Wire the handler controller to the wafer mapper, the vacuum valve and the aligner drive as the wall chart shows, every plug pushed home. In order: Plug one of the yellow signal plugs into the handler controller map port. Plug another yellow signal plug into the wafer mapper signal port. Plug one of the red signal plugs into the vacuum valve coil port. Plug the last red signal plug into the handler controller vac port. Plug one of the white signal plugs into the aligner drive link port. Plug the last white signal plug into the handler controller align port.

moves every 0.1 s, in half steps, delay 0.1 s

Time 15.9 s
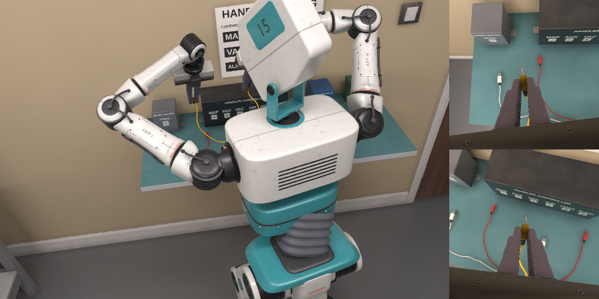C540 R507683551477592533596515523012e597621529 L458684538486593535597506525011e410647473

B503500460
R498500499 B503500467
B503500474
L498500499 B502500482
R500500500500498500500 B501500490
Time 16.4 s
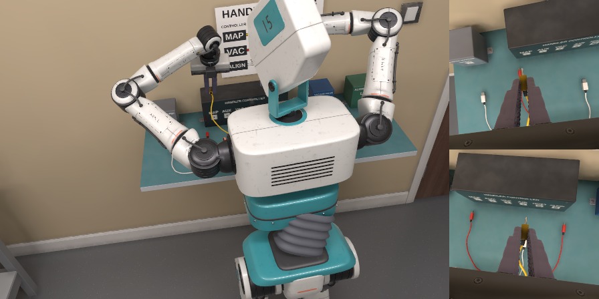C540 R522683555483592536598515509012e608621520 L472684550491593537599506510011e416647493

R498498499
L498500499
hold
hold
hold
